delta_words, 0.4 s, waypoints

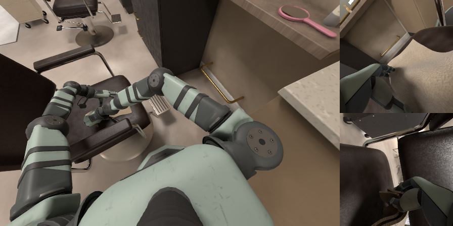R -421 592 226, -48 84 26, -76 -25 -60, 3, tips 13 34 103, 19 50 106, 3 51 105, -11 46 102. L -375 623 371, 6 99 -8, -88 2 -47, 81, tips 12 24 95, 18 -96 101, 3 -103 96, -11 -98 97. Camera 632, 0 90 43, 100 0 0

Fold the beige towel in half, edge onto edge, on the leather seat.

R down 1 close 3t502513495i499490496m500496499r500500499 L down 1 near 2 tipaway 0t500493504i500516506m500506503r500508505
